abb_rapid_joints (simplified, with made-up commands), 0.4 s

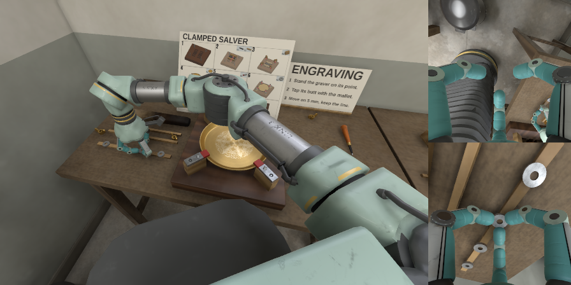R joints 87 -7 -91 61 -126 106 64, 536 105 808, 0 0 -100, -87 49 0, 18, tips 0 -17 132, 15 8 132, -14 8 132. L joints 102 72 -85 103 -131 133 -2, 423 439 952, 0 -1 -100, 97 26 0, 42, tips 0 29 133, 25 -15 132, -25 -14 133. Torso joints 256. Base. Head -17 49. Camera 100 -20 1289, 63 -20 -75, -30 -95 0
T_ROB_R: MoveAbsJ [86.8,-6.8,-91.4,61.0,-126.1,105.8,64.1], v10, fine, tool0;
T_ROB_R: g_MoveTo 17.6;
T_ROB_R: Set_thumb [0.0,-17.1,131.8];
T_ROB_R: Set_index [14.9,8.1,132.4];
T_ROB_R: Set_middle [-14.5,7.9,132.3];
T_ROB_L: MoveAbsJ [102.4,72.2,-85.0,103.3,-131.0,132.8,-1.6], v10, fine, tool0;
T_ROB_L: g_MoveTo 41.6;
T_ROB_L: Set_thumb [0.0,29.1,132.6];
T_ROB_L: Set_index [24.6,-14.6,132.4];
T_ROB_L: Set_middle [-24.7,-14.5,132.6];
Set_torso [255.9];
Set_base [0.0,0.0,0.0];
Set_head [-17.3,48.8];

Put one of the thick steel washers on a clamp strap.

T_ROB_R: MoveAbsJ [90.1,-6.6,-90.6,61.7,-124.7,108.5,63.1], v60, fine, tool0;
T_ROB_R: g_MoveTo 2.6;
T_ROB_R: Set_thumb [0.0,-13.6,130.2];
T_ROB_R: Set_index [7.5,4.7,128.2];
T_ROB_R: Set_middle [-7.9,5.4,128.7];
T_ROB_L: MoveAbsJ [102.4,72.3,-85.0,103.3,-131.0,132.8,-1.6], v10, fine, tool0;
T_ROB_L: g_MoveTo 42.1;
T_ROB_L: Set_thumb [0.0,29.0,132.6];
T_ROB_L: Set_index [24.3,-14.8,132.6];
T_ROB_L: Set_middle [-24.9,-14.6,132.7];
Set_head [-17.2,48.8];
